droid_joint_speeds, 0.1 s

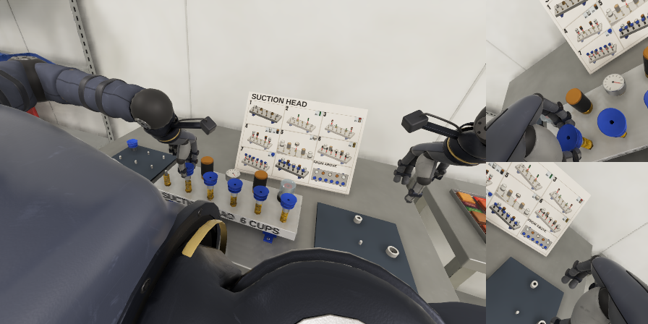R joints 124 89 -113 111 79 -66 26, 489 -443 206, 0 0 -100, 100 -2 0, 52, tips 15 13 124, 24 80 126, 6 80 126, -10 40 66, -21 39 60. L joints 89 33 -91 129 54 -97 103, 445 74 133, -3 -2 -100, -99 -15 3, 29, tips 15 -23 124, 24 -67 125, 6 -68 125, -10 -43 56, -22 -42 51. Torso joints 700. Base. Camera 20 -189 489, 81 21 -55, 30 -95 8

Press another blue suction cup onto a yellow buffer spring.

[0.00, 0.00, 0.00, 0.00, 0.00, 0.00, 0.00, 0.46, 0.000, 0.000, 0.000, 0.000, 0.000, 0.000, 0.000, 0.000, 0.000, 0.000, 0.000, 0.000, 0.000, 0.000, 0.000, 0.00, 0.00, 0.00, 0.00, 0.00, 0.00, 0.00, 0.85, 0.000, 0.000, 0.000, 0.000, 0.000, 0.000, 0.000, 0.000, 0.000, 0.000, 0.000, 0.000, 0.000, 0.000, 0.000, 0.000, 0.000, 0.000, 0.00]
